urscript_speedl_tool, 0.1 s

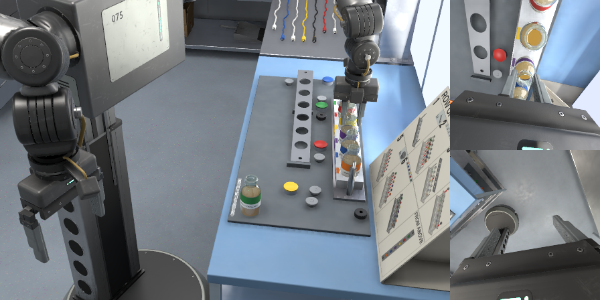R -240 596 628, 0 100 0, -54 0 -84, 110. L 343 801 1274, 0 100 0, 99 0 -14, 31. Base. Camera 915, 0 58 82, 100 0 0

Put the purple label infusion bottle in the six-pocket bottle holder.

speedl(in_tool([0.000, 0.000, 0.000, 0.00, 0.00, 0.00]), a=5) # right
rq_move(0) # right
speedl(in_tool([0.000, -0.004, 0.005, 0.00, 0.00, 0.00]), a=5) # left
rq_move(143) # left
set_base([0.000, 0.000, 0.00])
